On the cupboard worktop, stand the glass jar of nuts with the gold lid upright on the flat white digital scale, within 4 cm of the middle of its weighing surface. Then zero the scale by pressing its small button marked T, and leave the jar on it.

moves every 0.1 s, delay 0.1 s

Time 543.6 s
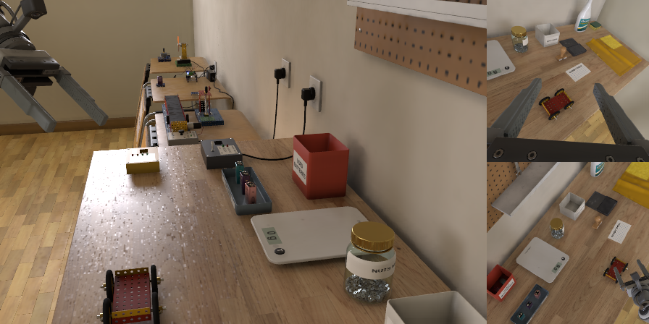C521 R446552414569550448449484415080e366458400

hold
R506502499500499500500
R516505499500498500500
R529510498501496500500
R541515498502493500500
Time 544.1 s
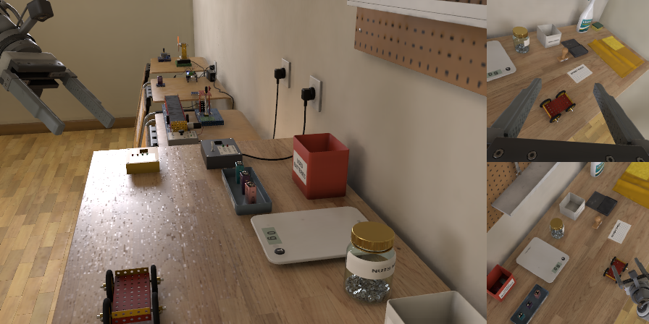C521 R452554414571550451451484414080e369459402

R549517497503491500500
R552518497503490500500
R553518497503489500500
R553518498504488500500
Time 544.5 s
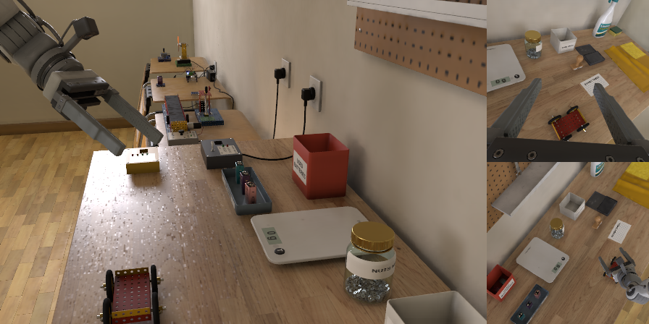C521 R473561412576552462463487408080e379461407

R553518498504487500500
R553518498504486500500
R552518499504486501500
R552519499504487501500
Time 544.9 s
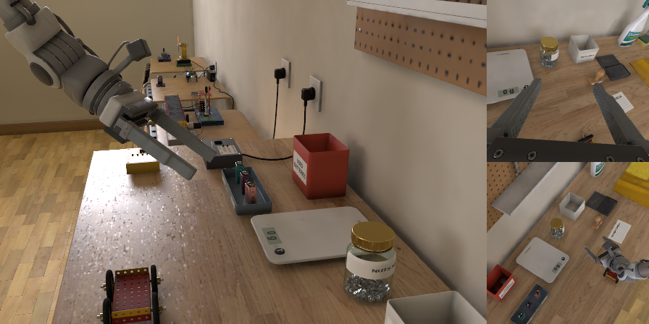C521 R494568411581554478480491402080e392466409

R552520499504487500500
R551519499503487500500
R552519498503487500500
R552520499503488500500e545526463
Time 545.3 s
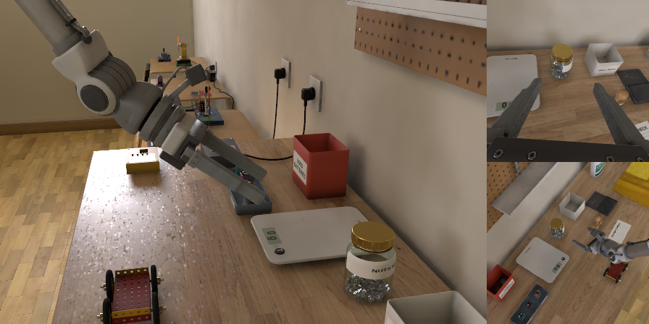C521 R514576410583556494497495400080e409474405

R551521500504489500500e545530453
R550520500504491500500e541534451
R542516501503493500500e533532461
R531513501502495499500e524526473
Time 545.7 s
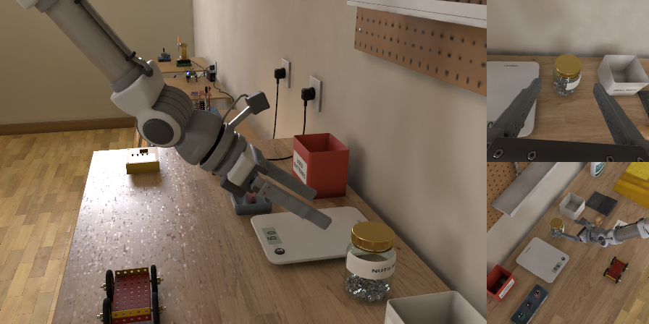C521 R534584410582556507509499400080e425487388

R519507501e514517484
Re507509492
R502500501
R500500501500500500500
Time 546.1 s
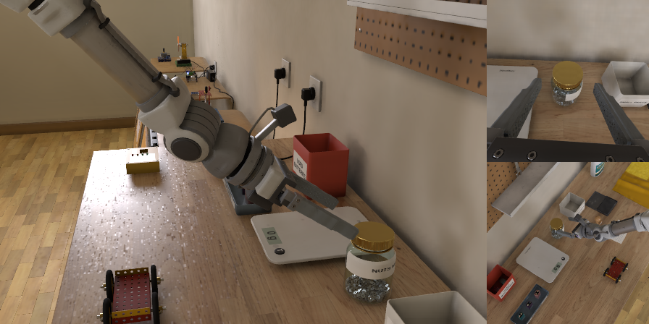C521 R539586410583555509511500401080e428491384

hold
hold
R507504501e505507496
R515509502e511516494
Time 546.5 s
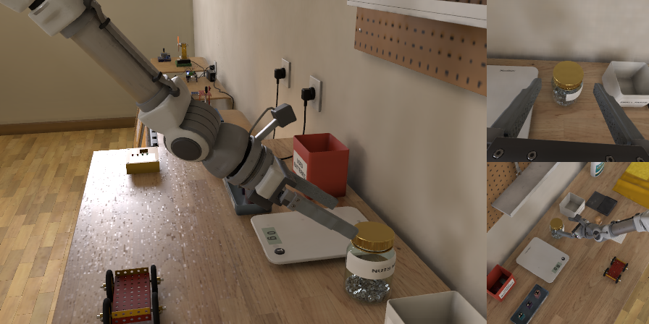C521 R539587410583555509511500401080e429492384

R523516503e517525493
R526517504e519529495
R524516503e517527496
R520513502
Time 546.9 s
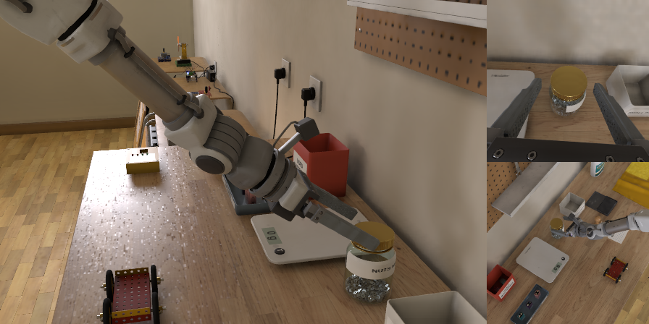C521 R549593412583556509511500401080e436502382

R515510502
R511508502
R506504502
hold
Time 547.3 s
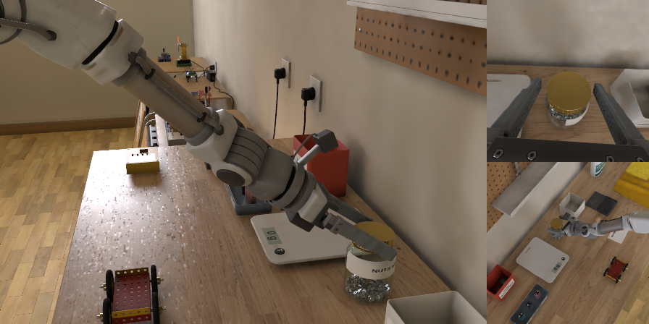C521 R554597412583556509511500401080e439507384

hold
R500500499500500500460
R500500499500500500460
R500500500500500500460
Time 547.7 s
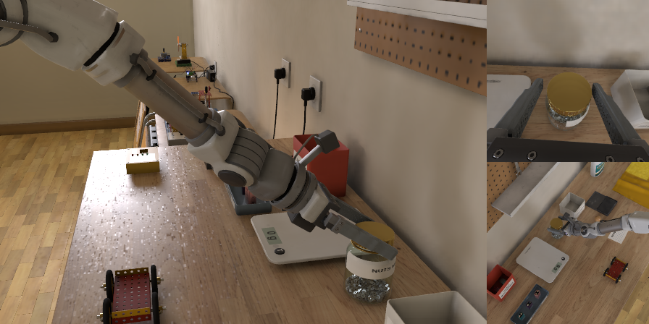C521 R554596412583556509511500401061e439507383

R500500501500500500460
R500499501500500500490
R500490501500500500490
R500480500500500500490
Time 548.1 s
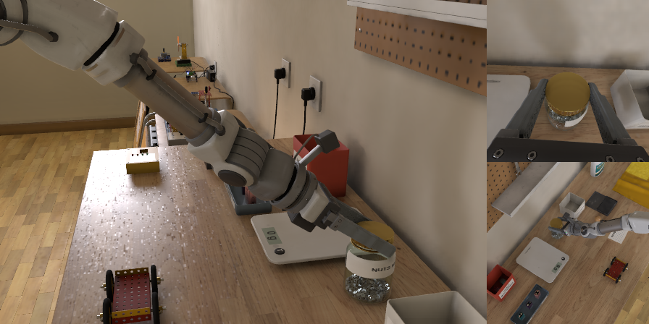C521 R554596412582556509511500401060e438507384

R500472499
R500474499
R500484500
R500493500
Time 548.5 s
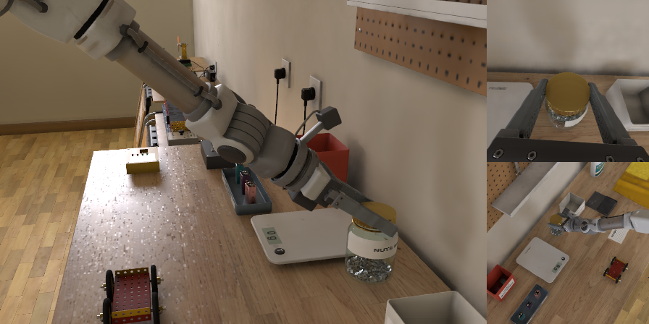C521 R554587412583556509511500401060e435501387

R500498500
hold
hold
hold
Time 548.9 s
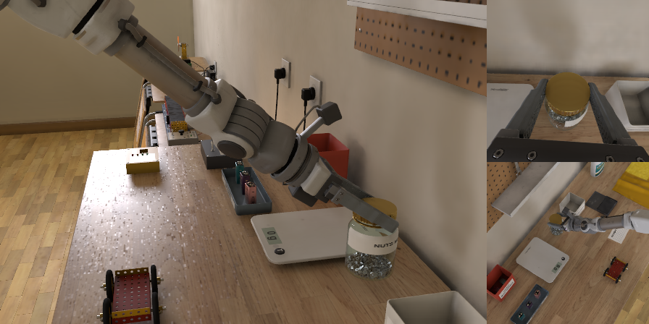C521 R554587412583556509511500401060e435501387

R498498508500499500500
R495497517500498500500
R492495531500496500500
R490495539500494500500
R489495547500492500500
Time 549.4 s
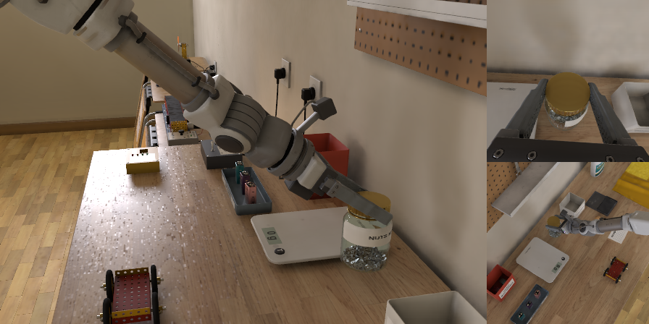C521 R552585421582556512515500401060e434499391

R488497550501491500500
R488498552501490499500
R488501550500491499500
R489505544500493500500
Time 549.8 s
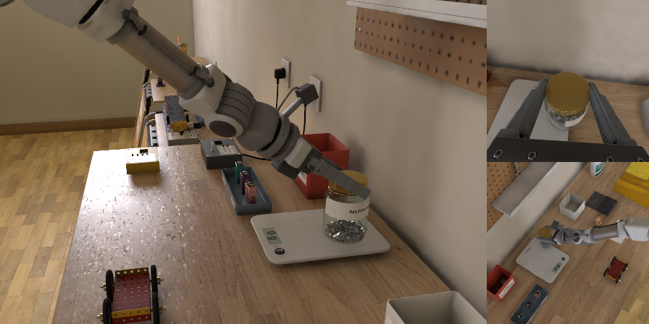C521 R548585441580555523527500404060e434500397

R491509535500496500500
R494512520500498500500
R497512510
R499510502
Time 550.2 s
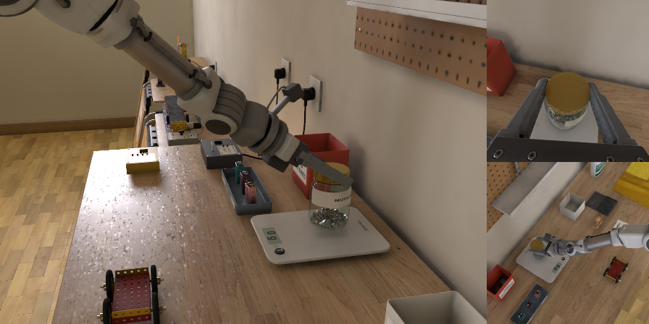C521 R545589453579555526532500405060e436503401

R500509500
hold
R500502500500500500520
hold
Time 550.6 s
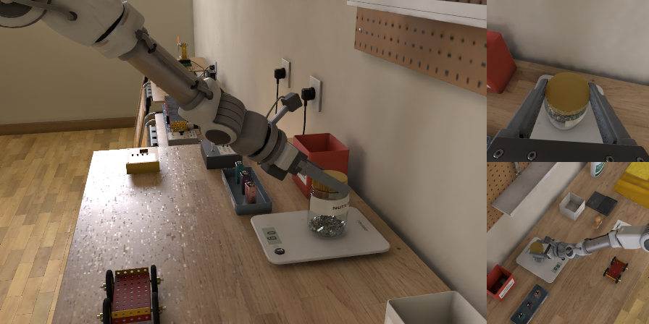C521 R545592453579555527532500405060e437505400

hold
hold
hold
hold
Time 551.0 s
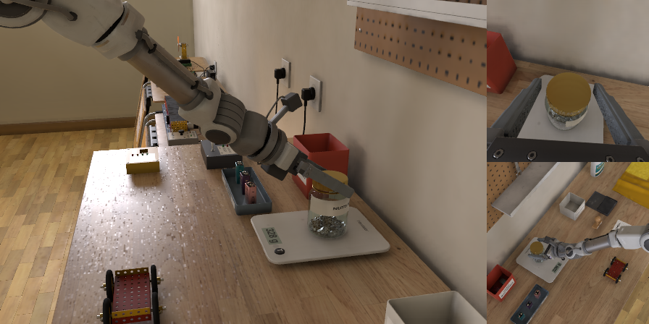C521 R545592453579555527532500405080e437505401

R488499496
R476496491
R464494486
R459495482500501501460
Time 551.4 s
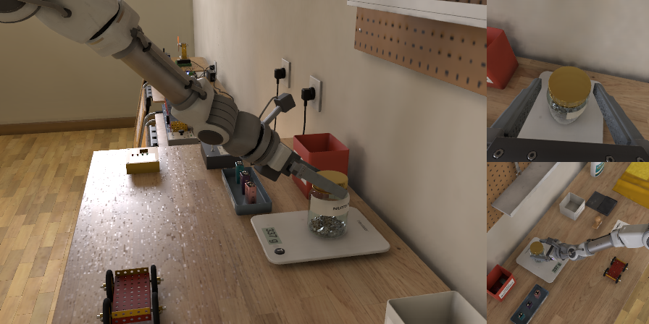C521 R538591451579555527532500405080e434499395

R460503476500502502460
R464511470499503503460
R474524467499503504460
R482533470499503504460
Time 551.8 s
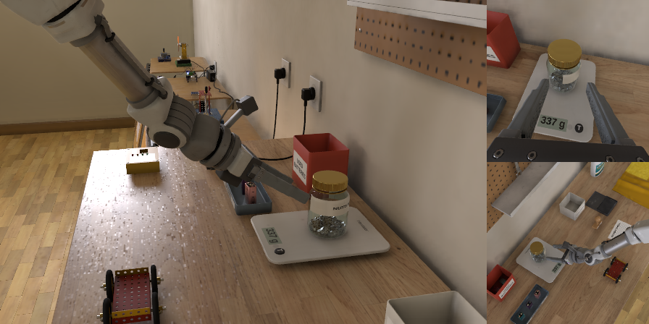C521 R523593441578558524529500404043e431494386

R489535480499502503464
R495530491499502502500
R499518497
hold
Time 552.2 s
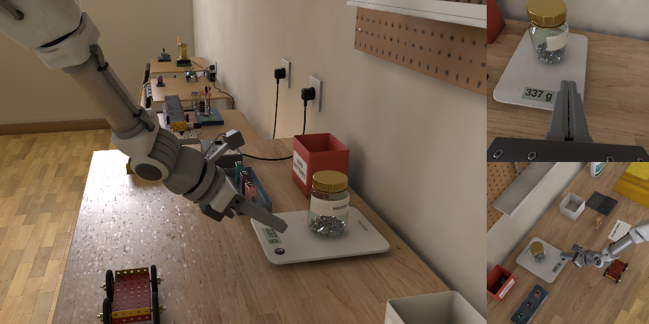C521 R519606434577561521526500403000e434500383

hold
hold
hold
R500507500
R500513500
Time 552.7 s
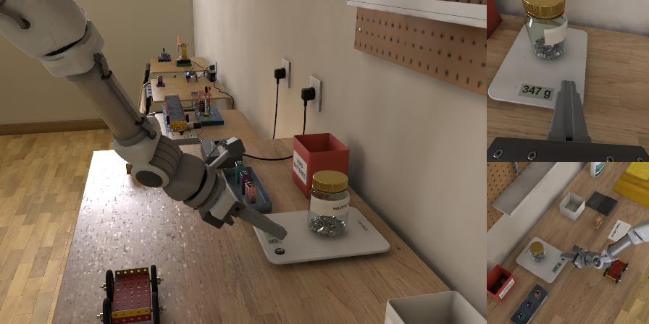C521 R519606434577561520526500403000e435501383

R500515500
R500511500
R500508500
R500507500
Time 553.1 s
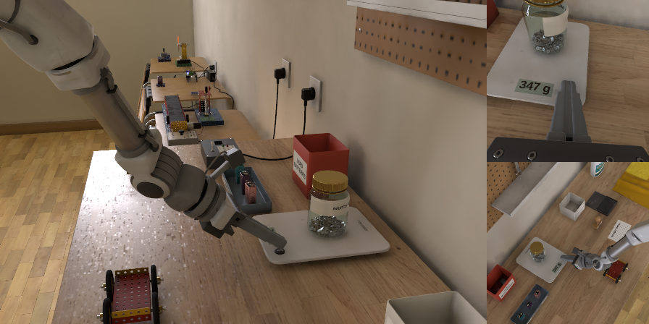C521 R519612434577561521526500403000e437504383

R500505500
hold
hold
R499492500
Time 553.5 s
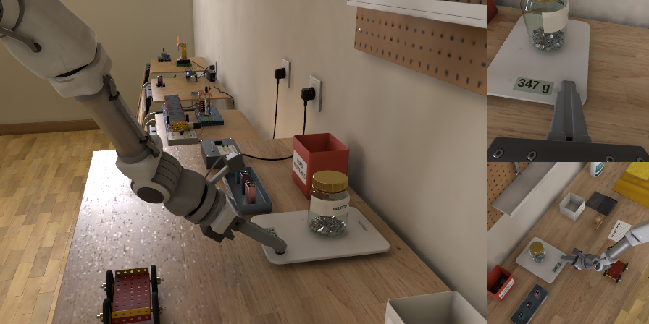C521 R519613434577560521526500403000e438505383

R497480499
R493468498
R486463496500500500540
R479462494500500500540
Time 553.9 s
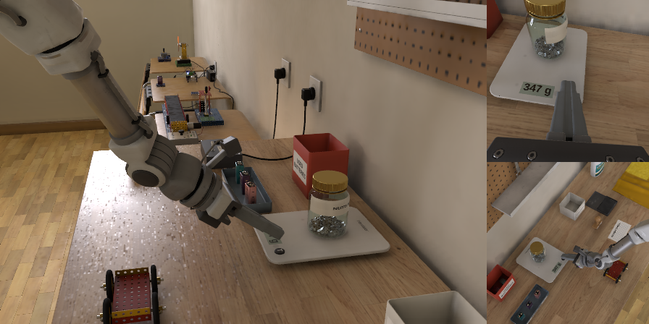C521 R516602433577561520526500403001e431495383

R473465492500500500540
R470469492500500500540
R471470492500500500540
R475474493500500501535
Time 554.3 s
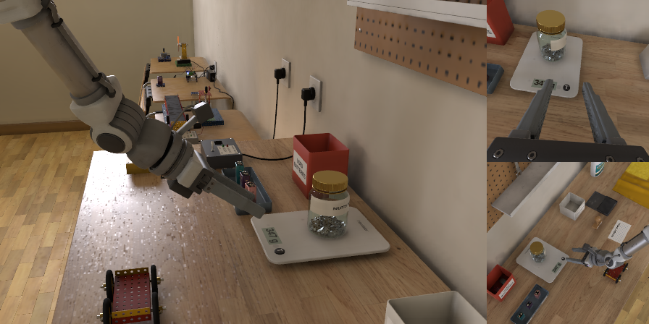C521 R505589430577560521526500403059e419482381

R481480494
R490490497
hold
hold
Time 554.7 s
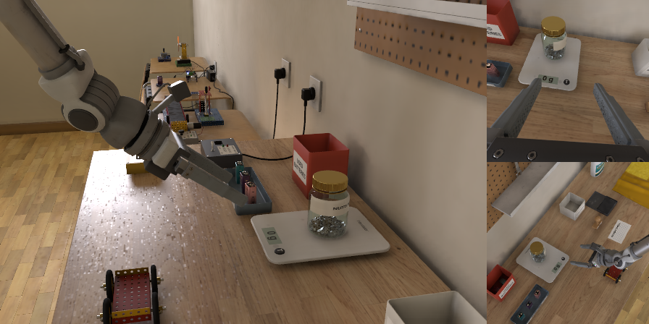C521 R500583429576561521526500403080e413476381

hold
R500500500
hold
hold
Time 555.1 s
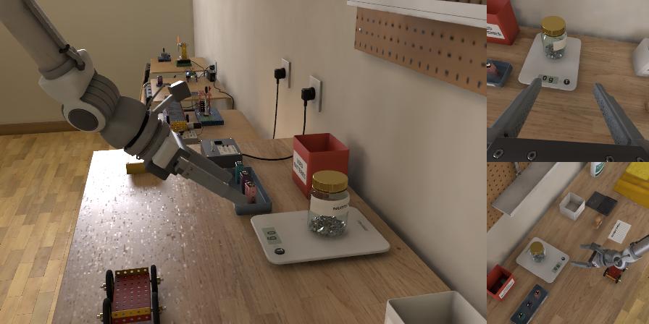C521 R500583429576561521526500403080e413476381

hold
hold
hold
hold
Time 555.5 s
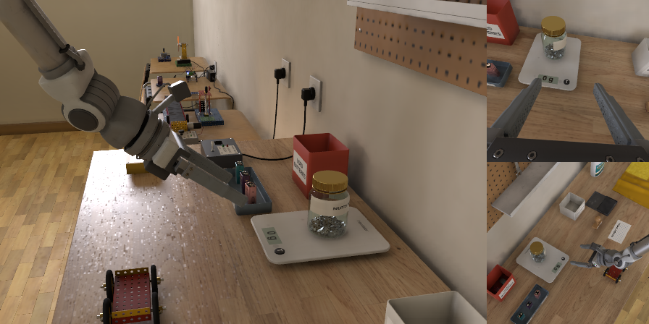C521 R500583429576561521526500403080e413476381

done
